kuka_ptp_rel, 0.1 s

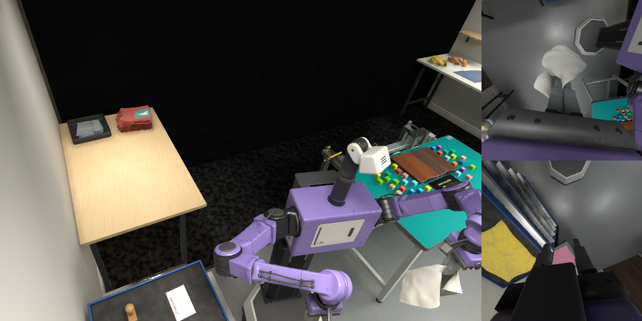R joints 113 56 96 108 57 140 10, 437 -220 1211, 0 0 -100, 12 99 0, 44. L joints 150 27 69 72 75 152 -114, 437 155 1402, 0 0 -100, -99 11 0, 6. Torso joints 809. Base. Camera 799 -622 2219, -73 21 -65, 21 98 8

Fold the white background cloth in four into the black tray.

R: PTP_REL {A1 -0.02, A2 -0.04, A3 -0.03, A4 -0.07, A5 -0.01, A6 -0.02, A7 -0.03}
L: PTP_REL {A1 -0.04, A2 -0.04, A3 -0.03, A4 -0.08, A5 0.00, A6 -0.01, A7 -0.05}
L: GRIP(0.0)
SET_base({forward -8.5, left -0.2, turn_left 2.70})
